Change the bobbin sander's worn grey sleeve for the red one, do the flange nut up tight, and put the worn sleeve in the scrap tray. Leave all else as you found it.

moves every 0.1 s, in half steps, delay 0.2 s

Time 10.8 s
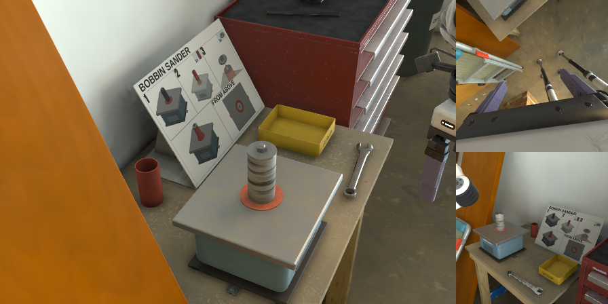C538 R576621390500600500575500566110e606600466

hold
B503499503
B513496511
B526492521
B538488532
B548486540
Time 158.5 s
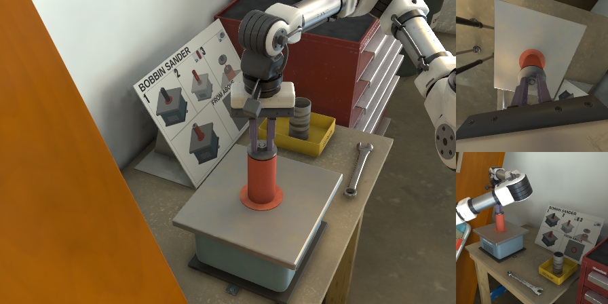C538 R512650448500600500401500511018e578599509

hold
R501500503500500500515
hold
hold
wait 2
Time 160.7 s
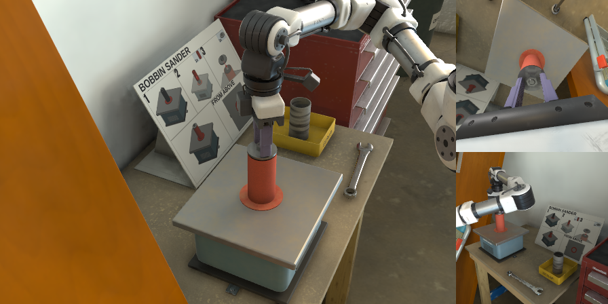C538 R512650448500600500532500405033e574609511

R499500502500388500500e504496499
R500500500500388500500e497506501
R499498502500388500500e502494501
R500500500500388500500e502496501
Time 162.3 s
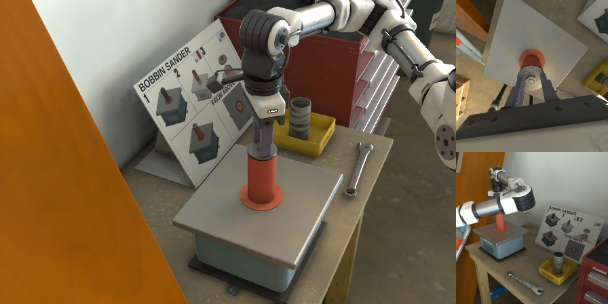C538 R512650448500600500472500596033e574611512

R500500500
hold
hold
hold
hold
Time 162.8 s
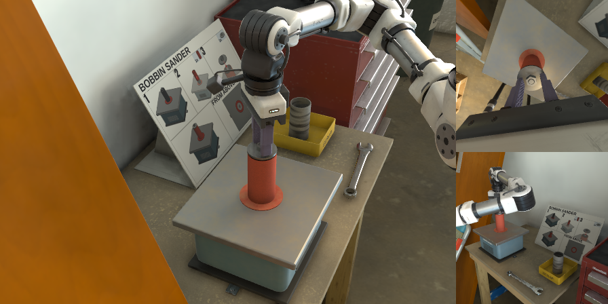C538 R512650448500600500471500596033e574610512

hold
hold
R499500502500546500500
R499500502500590500500
R499500502500612500500
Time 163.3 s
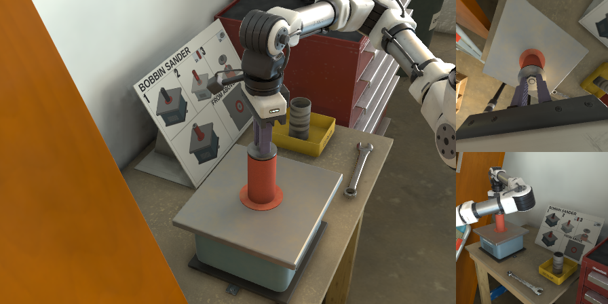C538 R512650448500600499471500596018e574610512

R499500502500612500500e521444486
R499500502500614500500e514462490
R499502502500614500500e506482494
R499502502500614500500e498504499
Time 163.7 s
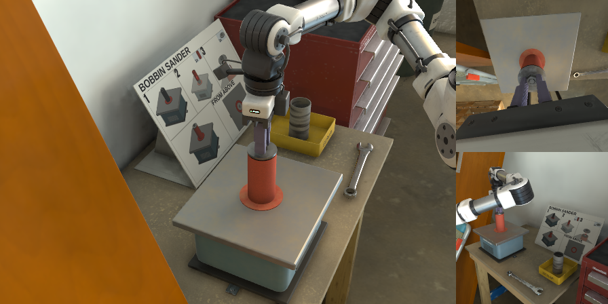C538 R512650448500600500539501592018e577601510

R499502502500614500500e503496497
R499502502500614500500e500502500
R499502502500614500500e500500500
R499502502500614500500e497506501
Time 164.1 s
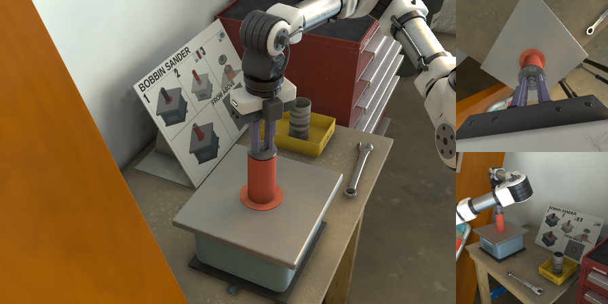C538 R512650448499600500594500535018e578599510

R499502502500612500500e503496499
R501502503500612500500e502498501
R501500503500614500500e499504502
R501500503500614500500e502502501
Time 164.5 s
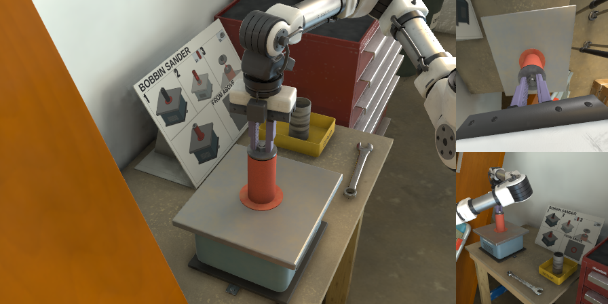C538 R512650448500600500590500457018e578599509

R501500503500614500500e502500501
R501500503500612500500e504494499
R501500503500612500500e501506503
R501500503500614500500e501504503
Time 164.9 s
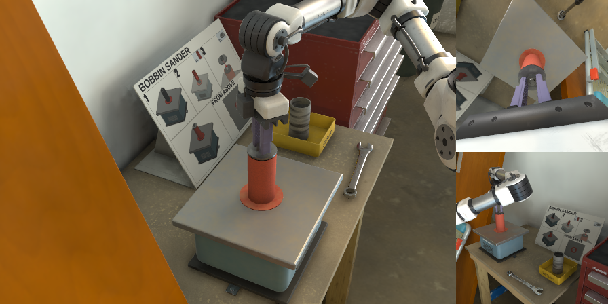C538 R512650448500600500531500405018e578599509

R501500503500614500500e499506504
R501500503500614500500e504494501
R499500502500612500500e502498501
R499500502500612500500e501506503
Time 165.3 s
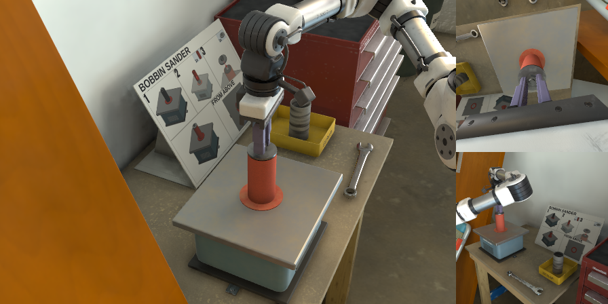C538 R512650448500600500453500412018e578600510

R499500502500614500500e502502501
R502500501500614500500e504500501
R502500501500606500500e504498501
R502500501500568500500
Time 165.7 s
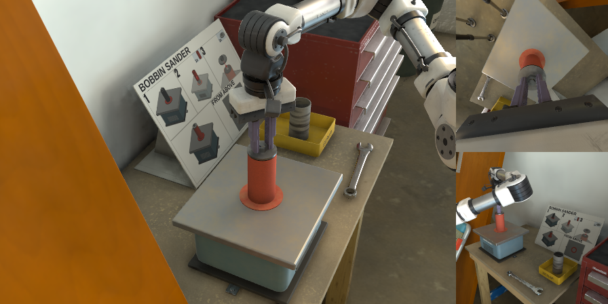C538 R512650448500600500404500472018e578600509

hold
R500500500500504500500
hold
R500500500500500500515
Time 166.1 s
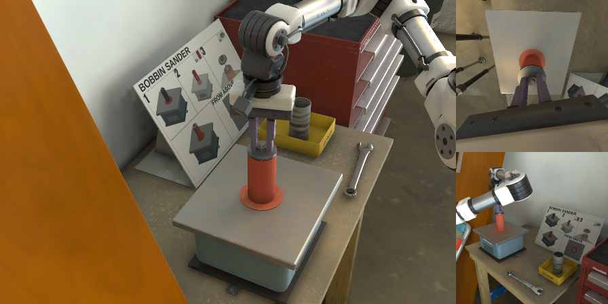C538 R512651448500600500403500522018e578599509

hold
hold
hold
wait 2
R500500500500492500500
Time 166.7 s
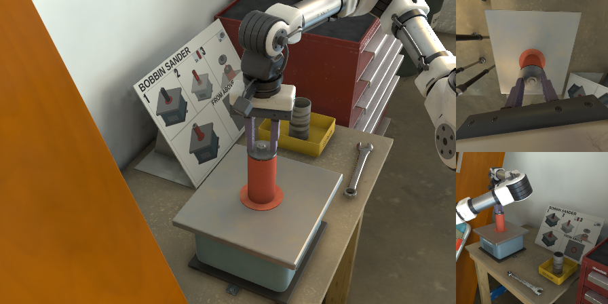C538 R512651448500600500403500522033e578599509

R500500500500456500500
R500500500500416500500
R500502500500392500500e479554512
R500502500500388500500
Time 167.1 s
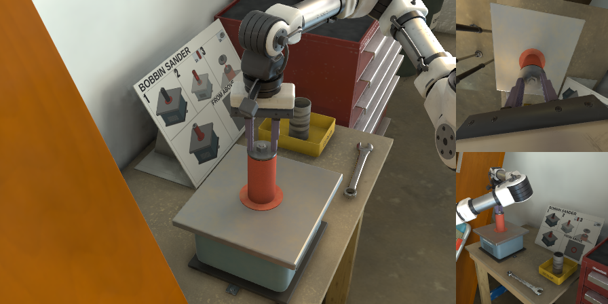C538 R512650448500600500400500502033e578600510

R500500500500388500500e492522504
R501500498500388500500e495510503
R500500500500388500500e502496501
R500500500500388500500e499504502
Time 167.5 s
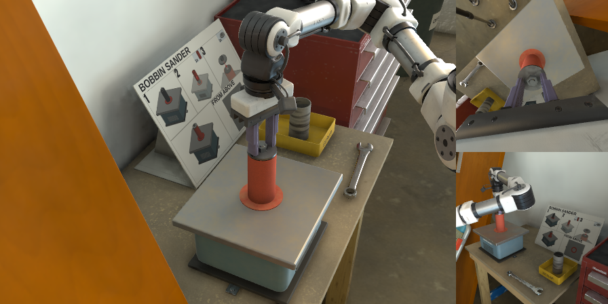C538 R512651448500600500429500430033e574609511

R499500502500388500500e504496499
R500500500500388500500e499504502
R500500500500388500500e504494501
R500500500500388500500e499504502
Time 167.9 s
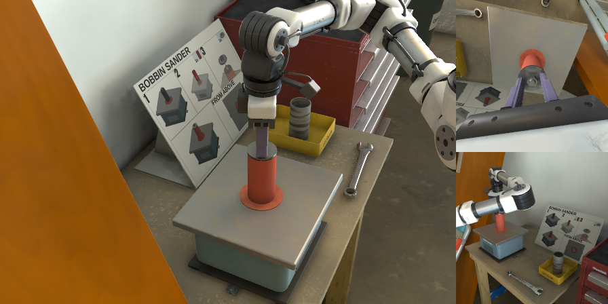C538 R512651448500600500502500400033e574609511

R500500500500388500500e504496499
R500500500500388500500e497506501
R500500500500388500500e502496501
R500500500500388500500e499506502
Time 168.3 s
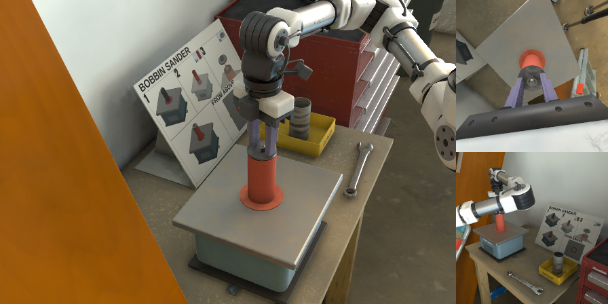C538 R512651448500600500573500432033e574609511

R502500501500388500500e504496499
R500500500500388500500e499506502
R500500500500388500500e502494501
R500502500500388500500e497506501
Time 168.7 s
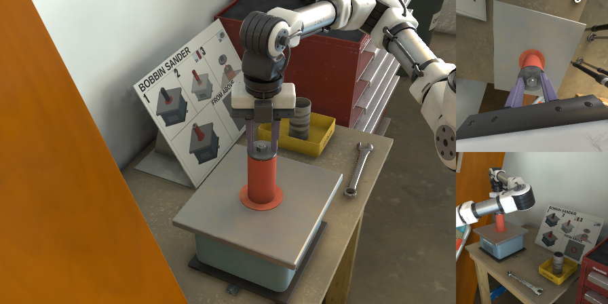C538 R512651448500600500600500506033e574609512

R500500500500388500500e503494499
R501500498500388500500e498506499
R500498500500390500500e501494498
R500500500500388500500e496504499
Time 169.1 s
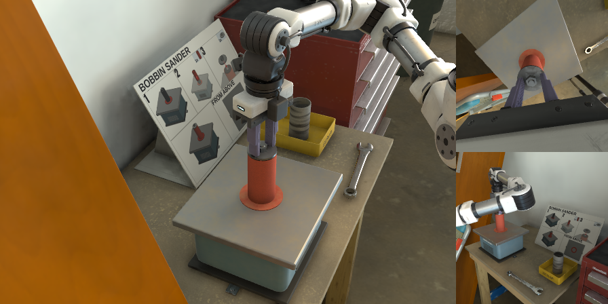C538 R512651448500600500565500576033e574609512

R500500500500388500500e501494498
R500502500500396500500e496504499
R499500502500434500500
R500500500500474500500
